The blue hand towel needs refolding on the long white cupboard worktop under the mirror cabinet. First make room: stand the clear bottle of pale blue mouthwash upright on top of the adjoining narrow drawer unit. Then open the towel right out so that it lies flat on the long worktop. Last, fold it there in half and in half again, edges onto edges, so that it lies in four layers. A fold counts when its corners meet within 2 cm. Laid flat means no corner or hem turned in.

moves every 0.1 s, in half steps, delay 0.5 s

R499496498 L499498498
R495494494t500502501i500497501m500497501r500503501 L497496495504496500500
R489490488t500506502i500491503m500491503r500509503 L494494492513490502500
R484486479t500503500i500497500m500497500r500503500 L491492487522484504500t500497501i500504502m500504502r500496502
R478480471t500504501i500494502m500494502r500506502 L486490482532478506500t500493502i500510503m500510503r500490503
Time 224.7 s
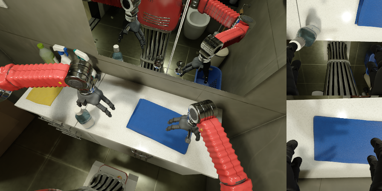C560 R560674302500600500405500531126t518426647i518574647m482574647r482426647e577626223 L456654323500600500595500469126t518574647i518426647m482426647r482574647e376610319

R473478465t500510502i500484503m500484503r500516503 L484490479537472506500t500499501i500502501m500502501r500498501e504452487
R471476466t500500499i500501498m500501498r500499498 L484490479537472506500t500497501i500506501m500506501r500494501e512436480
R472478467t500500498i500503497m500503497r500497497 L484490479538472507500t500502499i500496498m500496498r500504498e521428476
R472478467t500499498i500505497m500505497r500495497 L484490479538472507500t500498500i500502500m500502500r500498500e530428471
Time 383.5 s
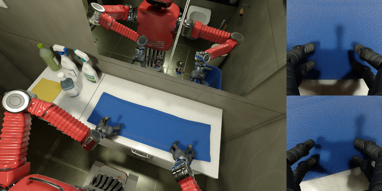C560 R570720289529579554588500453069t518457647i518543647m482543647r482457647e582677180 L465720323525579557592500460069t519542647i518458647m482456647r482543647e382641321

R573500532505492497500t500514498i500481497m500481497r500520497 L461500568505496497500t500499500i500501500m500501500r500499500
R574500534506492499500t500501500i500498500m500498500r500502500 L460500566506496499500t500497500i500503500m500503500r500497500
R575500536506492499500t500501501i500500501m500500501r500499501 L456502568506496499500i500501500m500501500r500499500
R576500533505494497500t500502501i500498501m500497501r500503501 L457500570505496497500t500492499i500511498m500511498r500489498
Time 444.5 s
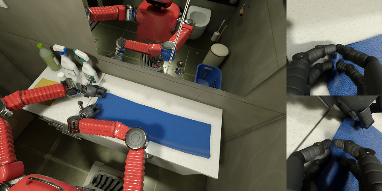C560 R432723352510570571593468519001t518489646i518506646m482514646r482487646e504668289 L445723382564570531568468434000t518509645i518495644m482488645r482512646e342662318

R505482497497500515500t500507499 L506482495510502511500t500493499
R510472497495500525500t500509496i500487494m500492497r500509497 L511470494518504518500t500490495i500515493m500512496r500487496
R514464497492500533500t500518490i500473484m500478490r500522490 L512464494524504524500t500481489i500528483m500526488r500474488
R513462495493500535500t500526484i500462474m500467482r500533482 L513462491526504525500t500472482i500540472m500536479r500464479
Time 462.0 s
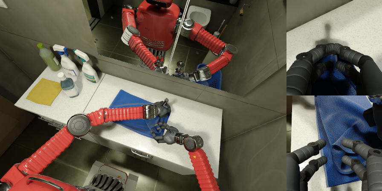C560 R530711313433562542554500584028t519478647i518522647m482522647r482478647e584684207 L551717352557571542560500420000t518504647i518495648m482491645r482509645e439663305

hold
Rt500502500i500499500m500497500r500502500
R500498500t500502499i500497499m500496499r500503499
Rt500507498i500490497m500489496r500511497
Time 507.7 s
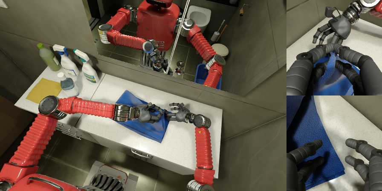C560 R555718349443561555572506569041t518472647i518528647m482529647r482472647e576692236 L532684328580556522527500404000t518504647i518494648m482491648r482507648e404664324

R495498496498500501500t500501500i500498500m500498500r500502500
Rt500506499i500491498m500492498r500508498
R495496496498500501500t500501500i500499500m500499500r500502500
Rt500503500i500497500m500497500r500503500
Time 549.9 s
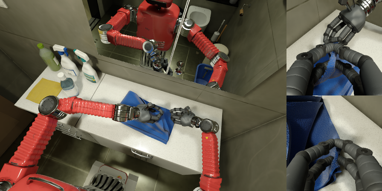C560 R559710340441561553572510569000t519496647i518505648m482510648r482493647e579690229 L532684328580556522527500404000t518504647i518494648m482491648r482507648e404664324

R503508501504500495500 L493498483
R503502501t500525484m500460474r500538475 L493498479
R503496501t500518489i500471482m500468482r500529483 L492500475
R504496503t500508496i500487493m500483493r500514494 L492502475
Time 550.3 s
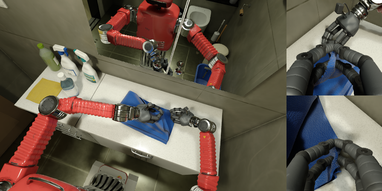C560 R560717343444562555572505569000t519496647i518505648m482510648r482493647e578692230 L532684328580556522527500404000t518504647i518494648m482491648r482507648e404664324

Rt500496499i500503498m500498498r500499499 L492500477
R501496502t500498500i500501499m500496499r500501500 L492500480
R502494504t500496500i500504499m500499498r500498499 L495498487
R504494503i500502500m500497498r500500499 L498498492
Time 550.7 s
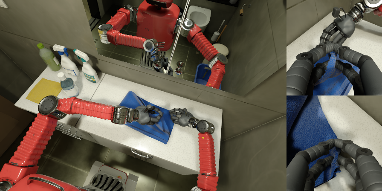C560 R561720343446562557572500569000t519496647i518505648m482510648r482493647e578693230 L531684325580556522527500404000t518504647i518494648m482491648r482507648e404664324

R504496503t500495500i500505500m500501498r500496499
R504496503t500499500i500502500m500499498r500499499
R503494501t500496500i500504500m500503498r500496499
R503494501t500498500i500502500m500502500r500498499
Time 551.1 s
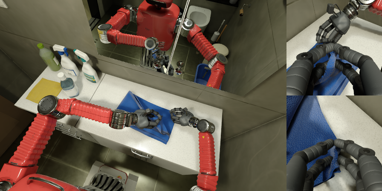C560 R562720344445562557572500569000t518493646i518507647m482511648r482491647e578693230 L530685320580556522527500404000t518504647i518494648m482491648r482507648e403664324

R503496501t500495500i500505500m500506501r500495499
R504496503t500498500i500502500m500503501r500499500
Rt500495500i500505500m500505501r500496501
R504494498500504500500t500498500i500502500m500502500r500499501
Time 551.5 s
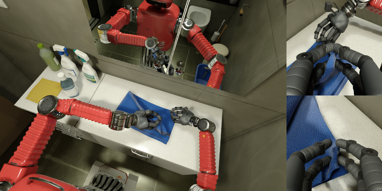C560 R562720345445562557572500569006t518489647i518511646m482511646r482488647e578693232 L529685320580556522527500404000t518504647i518494648m482491648r482507648e403664324

R505492493500512500500t500495500i500505500m500505500r500496501
R509490486499522498500t500499500i500502500m500502500r500499500
R510486481499532498500t500496500i500505500m500505500r500496500
R510484479500538500500t500499500i500502500m500502500r500498500
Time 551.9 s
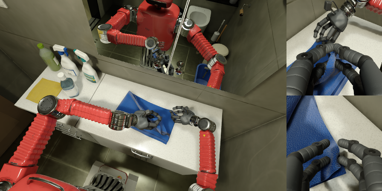C560 R563719346445562557572500569014t518485647i518515646m482515646r482484646e577692233 L529685320580556522527500404000t518504647i518494648m482491648r482507648e403664324

R510482479500538500500t500496500i500505500m500505500r500495500
R511484478497538499500t500499500i500501500m500501500r500498500
R512484480497538499500t500496500i500504500m500504500r500496500
R510482481497536499500t500498500i500501500m500501500r500499500
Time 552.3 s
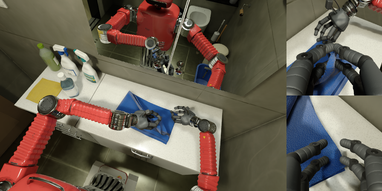C560 R565718345451562561578500563022t518481647i518519646m482519646r482481647e579692229 L529685320580556522527500404000t518504647i518494648m482491648r482507648e403664324

R508486485500528500500t500495500i500505500m500505500r500496500
R505492488500520500500t500493500i500507500m500507500r500493500
R502494495t500492500i500509500m500509500r500491500
R501494497500504500500
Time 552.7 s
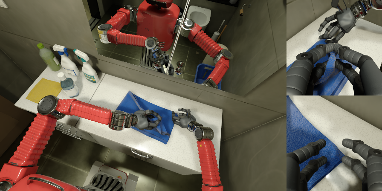C560 R568716341470563571592500539029t518478647i518522647m482522646r482477647e582688218 L529685320580556522527500404000t518504647i518494648m482491648r482507648e403664324

hold
hold
hold
hold
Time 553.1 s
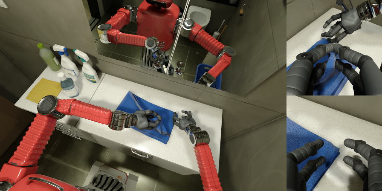C560 R570714338486564576598500518038t518473647i518527647m482527646r482474647e583686212 L529685320580556522527500404000t518504647i518494648m482491648r482507648e403664324

R494504505498500501500t500501500i500499500m500499500r500501500
R487510514499500503500t500505499i500494499m500494499r500506499
R482520521500500504500t500502500i500499500m500499500r500501500
R480526522498500505500t500502500i500497500m500497500r500503500
R485528515500500504500i500500501m500500501r500500501
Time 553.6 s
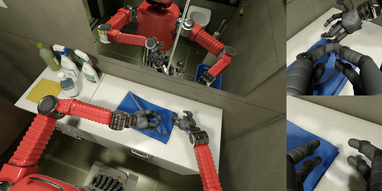C560 R570714338487564576599500517050t518467647i518533647m482533646r482467647e583686212 L529685320580556522527500404000t518504647i518494648m482491648r482507648e403664324

R492526506i500499500r500501500
R497518499
R499510498500500500500
R499504498
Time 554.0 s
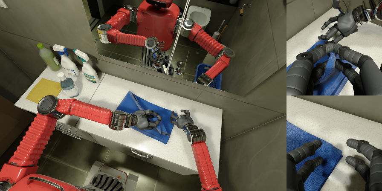C560 R567717342486564575599503517044t518470646i518530646m482530646r482470646e583687215 L529685320580556522527500404000t518504647i518494648m482491648r482507648e403664324

hold
hold
hold
hold
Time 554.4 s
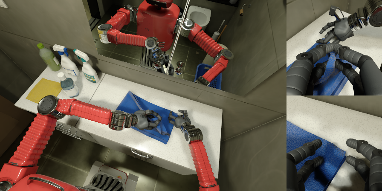C560 R566722343485564575599504517043t518471647i518529647m482530647r482470647e582689217 L529685320580556522527500404000t518504647i518494648m482491648r482507648e403664324

Rr500499500
hold
R499498498499500498500
R499498498500500496500m500499500
R496496497502500495500r500501500
R496496497502500495500t500502500i500499500m500498500
Ri500498500m500497499r500502500e501492497
R496498497t500508498i500489498m500488497r500510498
R496498497t500502500i500498500m500497500r500502500
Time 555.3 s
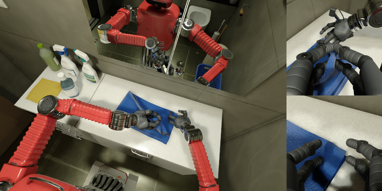C560 R566723343485564575599504516043t518471647i518529646m482530647r482470646e582690217 L529685320580556522527500404000t519504647i518494648m482491648r482507648e403664324

R495498498t500503501i500496501m500497501r500504501
R495496498t500500501i500499500m500500501r500501500
R495496498t500508498i500488497m500488497r500512498
R495498498t500502500i500498500m500498500r500501501
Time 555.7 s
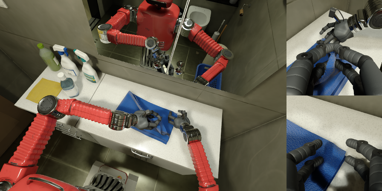C560 R566723343487564575599501517041t518472647i518529646m482528647r482471646e582689217 L529685320580556522527500404000t518504647i518494648m482491648r482507648e403664324

R495498498t500504500i500498501m500497500r500503501
Rt500501500i500499500m500499500r500502500
R496498497t500509497i500488496m500487496r500512496
R495498498t500502501i500498501m500499501r500501501
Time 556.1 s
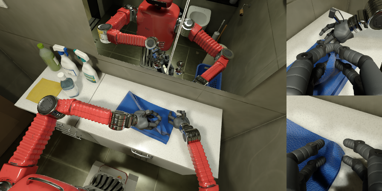C560 R565723343487564575599501516032t518476647i518523647m482523647r482476646e582688217 L529685320580556522527500404000t518504647i518494648m482491648r482507648e403664324

Rt500502501i500499501m500499501r500502501
R496496497t500501502i500501502m500501502r500501502
R495496498t500504498i500494498m500494498r500506498
R495498498t500501500i500500501m500500501r500500501
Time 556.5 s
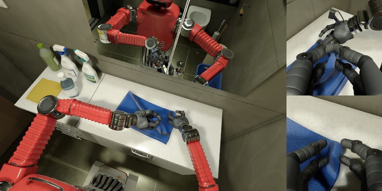C560 R564723343487564575599501517022t518481646i518519646m482518646r482481646e582688217 L529685320580556522527500404000t518504647i518494648m482491648r482507648e403664324

R495498498t500503501i500498501m500497501r500502501
R495498498t500502501i500498501m500497501r500503501
R495498498t500504500i500496500m500495500r500504500
Rt500506500i500495500m500493499r500505500
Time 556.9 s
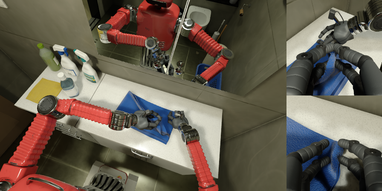C560 R563723343487564575599501516014t518485647i518515646m482515646r482485646e582688217 L529685320580556522527500404000t518504647i518494648m482491648r482507648e403664324

R497498499i500495500m500493499r500505500
Rt500505500i500495500m500492499r500506500
Rt500505500i500495500m500497499r500507499
R499494498t500506500i500494500r500503499
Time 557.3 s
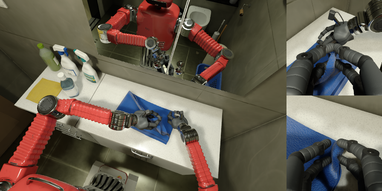C560 R562723342487564575599501516008t518488647i518512647m482513647r482488647e582688217 L529685320580556522527500404000t518504647i518494648m482491648r482507648e403664324

R499488498t500506499i500493499m500497498
R498476496t500508496i500488494m500484494r500514494
R495462496t500517490i500475485m500471486r500527486
R496458493t500525484i500464476m500461477r500538477
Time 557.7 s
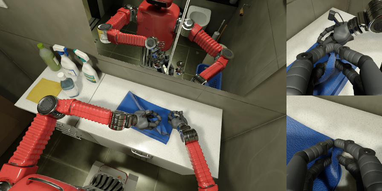C560 R562722342487564575599501516000t518493647i518507647m482511648r482489648e582688217 L529685320580556522527500404000t518504647i518494648m482491648r482507648e403664324

R497462495t500527482i500462473m500459473r500540473
R498476496
R496488497t500526483
hold
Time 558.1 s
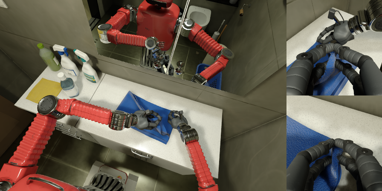C560 R561720342487564575599501517000t518495648i518507649m482512648r482490648e582688217 L529685320580556522527500404000t518504647i518494648m482491648r482507648e403664324

R499496498
hold
hold
hold
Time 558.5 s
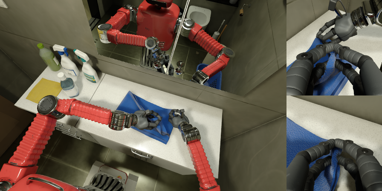C560 R561714341487564575599501516000t518497647i518506648m482509648r482491648e583686217 L529685320580556522527500404000t518504647i518494648m482491648r482507648e403664324

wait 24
R500506500
R503516501
R503526501
R504530503
R504524503501500497500
R505516502t500525484m500460474r500539474
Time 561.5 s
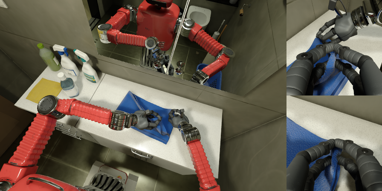C560 R561714341487564575599501517000t518497647i518506648m482509648r482491648e583686217 L529685320580556522527500404000t518504647i518494648m482491648r482507648e403664324

R504504500500500496500t500518489i500471482m500469482r500531482
R504498500500500496500t500507496i500486493m500483493r500517493
R504494500502500495500t500495499i500502498m500498498r500501498
R506496499t500498500i500500499m500496499r500504499
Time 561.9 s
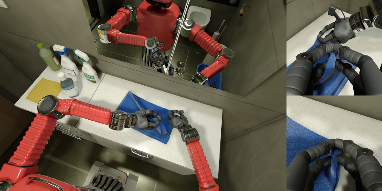C560 R561719342487564575599501517000t518497647i518506648m482509648r482491648e582688217 L529685320580556522527500404000t518504647i518494648m482491648r482507648e403664324

R506496499501500497500t500496500i500504499m500499498r500501498
R506496499501500497500i500502500m500498498r500503498
R504496500501500497500t500495500i500505500m500501498r500500498
R506496499t500499500i500501500m500498498r500502498
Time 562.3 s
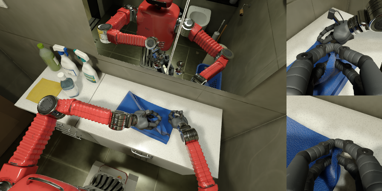C560 R562721343488565575599498517000t518496647i518506648m482510648r482491648e582688217 L529685320580556522527500404000t518504647i518494648m482491648r482507648e403664324

R506496499t500496500i500504500m500501498r500499498
R506496499t500498500i500502500r500500499
R506496499t500495500i500505500m500505499r500496499
Rt500498500i500502500m500503500r500499500
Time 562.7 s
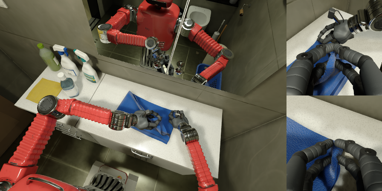C560 R564721343490564576598496517002t518491647i518509646m482511648r482488647e582688217 L529685320580556522527500404000t518504647i518494648m482491648r482507648e403664324

R504496498t500496500i500505500m500505501r500495500
R504496498t500493500i500507500m500506501r500493501
R502500499t500490500i500510500m500509501r500491501
R500504500t500489500i500511501m500511501r500490501
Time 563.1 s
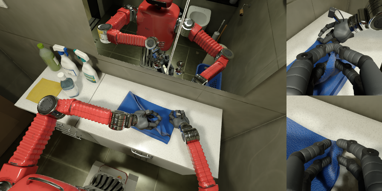C560 R565721343490564576598495517009t518487647i518512646m482513646r482487646e582688217 L529685320580556522527500404000t518504647i518494648m482491648r482507648e403664324

R499504498t500492500i500509500m500509500r500491500
R499502498i500506500
Rr500495500
hold
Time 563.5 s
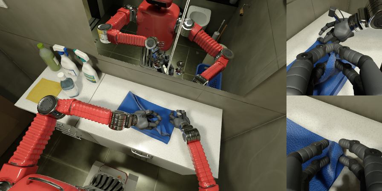C560 R566721343490564576598495517019t518482647i518517646m482518646r482482646e582688217 L529685320580556522527500404000t518504647i518494648m482491648r482507648e403664324

Rr500496500
hold
Rr500497501
hold
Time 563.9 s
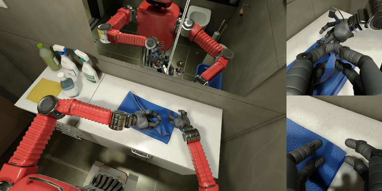C560 R566722343490564576598495517041t518471647i518528647m482528647r482473646e582689217 L529685320580556522527500404000t518504647i518494648m482491648r482507648e403664324

Rt500501500i500499500m500499500r500499501
Rr500501500
R496498497t500502500i500498500r500501500
Rm500499500r500502500
R495498498t500506498i500491498m500492498r500508498
R495498498t500502500i500499500m500499500r500501500
R495498498t500504500i500497500m500497500r500503500
R496498497i500498501m500497501r500503501
R494498497t500503499i500496499m500496499r500503500
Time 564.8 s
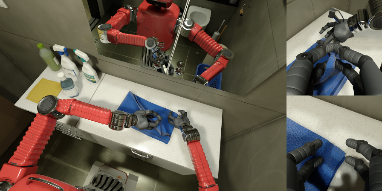C560 R566722343490564576598495517041t518472647i518528647m482529646r482471646e582689217 L529685320580556522527500404000t518504647i518494648m482491648r482507648e403664324

R494498497t500511497i500483495m500484496r500515496
R495498498t500502500i500498500m500499500r500500501
R495498498t500502501i500499501m500499501r500501501
R495496498t500500501i500500501m500499501r500501501
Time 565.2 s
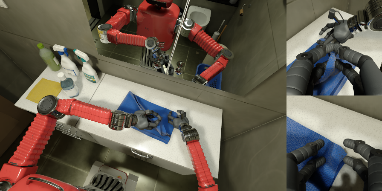C560 R565722343490564576598495517033t518476646i518525646m482525646r482476646e582689217 L529685320580556522527500404000t518504647i518494648m482491648r482507648e403664324

R495496498t500510497i500485495m500485495r500514495
R495498498t500501500i500499501m500500501r500500501
R496498497t500502501i500500502m500500502r500500502
R496498497t500499501i500501501m500500501r500500501
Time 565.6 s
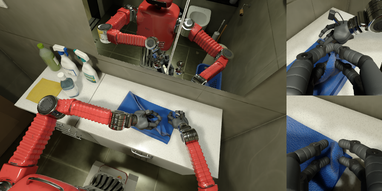C560 R564722343490564576598495517016t518483645i518515644m482516644r482484644e582689217 L529685320580556522527500404000t518504647i518494648m482491648r482507648e403664324

R494496497t500510496i500486494m500485494r500513495
Rt500501500i500499500m500499500r500499501
R495498498t500501502i500500503m500499502r500500503
Rt500499503i500502504m500504502r500495503
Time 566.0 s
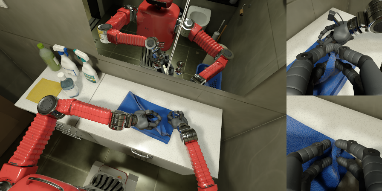C560 R563722343490564576598495517005t518488644i518509643m482511644r482489644e582689217 L529685320580556522527500404000t518504647i518494648m482491648r482507648e403664324

R495498498t500503501i500498501r500496501
Rt500505500i500495500m500502500
Rt500505500i500494500
R499496498t500505500
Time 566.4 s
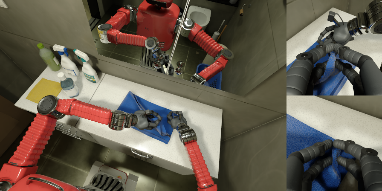C560 R562722343490564576598495517000t518491644i518505643m482511645r482491644e582689217 L529685320580556522527500404000t519504647i518494648m482491648r482507648e403664324

R498490496t500506500i500494500
R497480495t500507499i500494499
R495468496t500511494i500483491m500485494r500512495
R495458494t500521488i500469481m500472486r500527487
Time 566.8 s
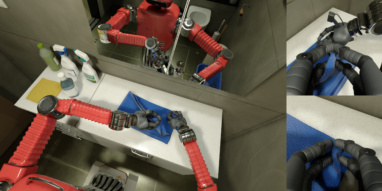C560 R561722343490564576598495517000t518492647i518507647m482514647r482488646e582689217 L529685320580556522527500404000t518504647i518494648m482491648r482507648e403664324

R495460494t500528482i500459470m500464478r500535479
R497470495i500460471
R498482496t500527483m500467480r500532481
hold
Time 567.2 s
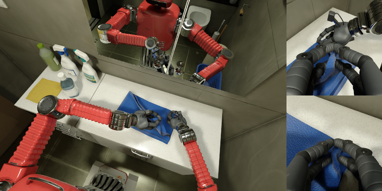C560 R561721342490564576598495517000t518494648i518506649m482514647r482487646e582688217 L529685320580556522527500404000t518504647i518494648m482491648r482507648e403664324

Rm500468480
hold
hold
hold
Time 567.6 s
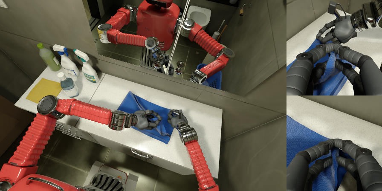C560 R560714341490564576598495517000t518496647i518505648m482509645r482491644e582687217 L529685320580556522527500404000t518504647i518494648m482491648r482507648e403664324

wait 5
R495488496
R493480490r500532480
R490470485
R488466481e503482489
R485464481
R487466480
R489470479
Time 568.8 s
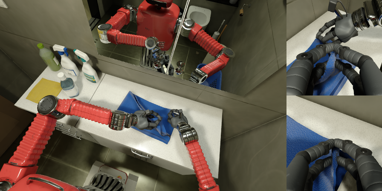C560 R560712341490564576598495517000t518496647i518505648m482509645r482492645e583686216 L529685320580556522527500404000t518504647i518494648m482491648r482507648e403664324

R493474479
R494476480
R495478482
R494486489
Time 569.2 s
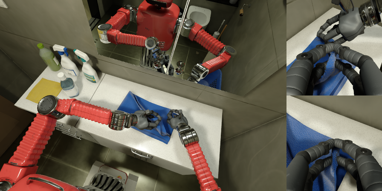C560 R557706337490564576598495517000t518496647i518505648m482509645r482492645e583683214 L529685320580556522527500404000t518504647i518494648m482491648r482507648e403664324

R497492495
hold
hold
R499496498
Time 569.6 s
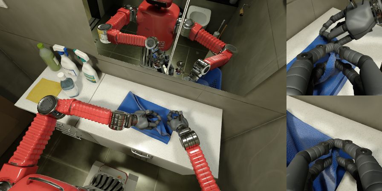C560 R556701333490564576598495517000t518496647i518505648m482509645r482492645e584682212 L529685320580556522527500404000t519504647i518494648m482491648r482507648e403664324

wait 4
R502496495
R504496491
R509494486
R511494486
R511494486
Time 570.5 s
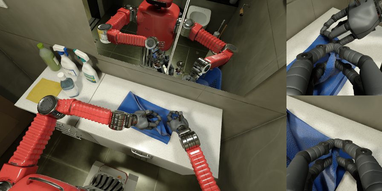C560 R555700333490564576598495517000t518496647i518505648m482509645r482492645e584681211 L529685320580556522527500404000t518504647i518494648m482491648r482507648e403664324

R509494486
hold
R502496495
hold
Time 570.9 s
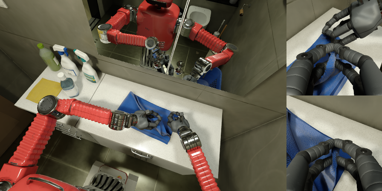C560 R557700331490564576598495517000t518496647i518505648m482508645r482492645e584681209 L529685320580556522527500404000t518504647i518494648m482491648r482507648e403664324

hold
hold
hold
hold
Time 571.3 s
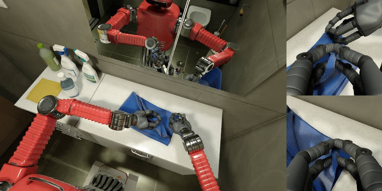C560 R558699329490564576598495517000t518496647i518505648m482508645r482491645e584680207 L529685320580556522527500404000t518504647i518494648m482491648r482507648e403664324

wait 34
R502502499
R505510502
R509520504
R510524506
R510526506
R510526506
